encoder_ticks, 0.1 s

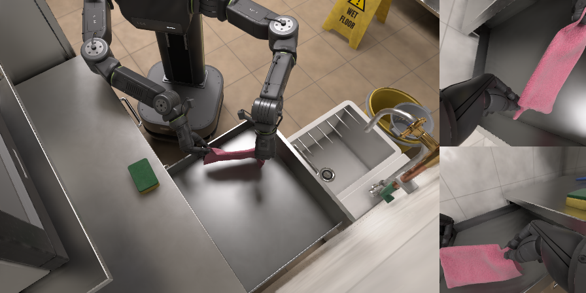R joints 85 -11 -91 60 -131 36 -71, 586 287 128, -1 78 -63, 100 0 -2, 0, tips 13 32 106, 19 41 105, 7 41 107, -8 36 47, -18 35 43. L joints 109 62 -109 73 88 -75 8, 558 469 129, -34 15 -93, -94 -3 34, 0, tips 12 -36 106, 22 -40 105, 6 -39 106, -8 -36 48, -18 -34 44. Torso joints 518. Camera 1042 416 1141, -42 -8 -90, -18 98 0
3010,1925,1010,2726,554,2456,1240,0,13,32,106,19,41,105,7,41,107,-8,36,47,-18,35,43,3290,2754,803,2877,3046,1196,2141,0,12,-36,106,22,-40,105,6,-39,106,-8,-36,48,-18,-34,44,518

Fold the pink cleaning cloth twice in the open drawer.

3010,1925,1010,2725,554,2456,1239,0,14,52,98,17,33,101,4,31,101,-8,35,48,-18,34,43,3290,2753,803,2877,3047,1196,2141,0,13,-46,102,19,-35,103,5,-34,104,-8,-36,48,-18,-35,43,518
